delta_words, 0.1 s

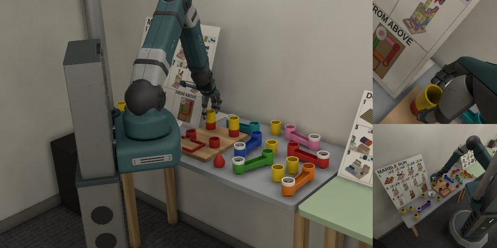R 50 768 1867, -11 99 9, 55 -1 83, 56, tips 15 11 125, 22 82 125, 4 82 125. Base. Camera 855, -2 40 92, 100 6 0

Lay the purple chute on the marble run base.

R left 4 up 20 near 4 tipnear 1 ccw 3 tipright 1 open 1t500500500i500501500m500501500 B500500500
